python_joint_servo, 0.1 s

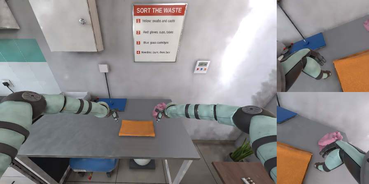R joints 86 45 -101 78 77 -40 103, 612 -128 73, -2 39 -92, 96 -24 -13, 28, tips 13 19 105, 18 59 106, 4 59 105. L joints 97 47 -122 80 79 -25 104, 610 174 74, -1 -39 -92, -96 -26 12, 28, tips 12 -19 105, 18 -60 105, 3 -60 105. Torso joints 330. Base. Head 1 27. Camera 111 2 596, 87 2 -50, 2 -100 0
right.servo_j([1.502, 0.791, -1.758, 1.366, 1.347, -0.700, 1.793])
right.gripper.move(0.028)
right.move_thumb(0.013, 0.019, 0.105)
right.move_index(0.018, 0.059, 0.106)
right.move_middle(0.004, 0.059, 0.105)
left.servo_j([1.689, 0.819, -2.123, 1.400, 1.383, -0.430, 1.823])
left.gripper.move(0.028)
left.move_thumb(0.012, -0.019, 0.105)
left.move_index(0.018, -0.060, 0.105)
left.move_middle(0.003, -0.060, 0.105)
torso.move(0.330)
base.move(0.000, 0.000, 0.000)
head.move(0.025, 0.473)

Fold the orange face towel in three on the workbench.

right.servo_j([1.511, 0.801, -1.764, 1.391, 1.328, -0.700, 1.756])
right.move_index(0.018, 0.060, 0.105)
left.servo_j([1.692, 0.832, -2.112, 1.422, 1.353, -0.442, 1.789])
left.move_thumb(0.013, -0.019, 0.105)
head.move(0.027, 0.474)
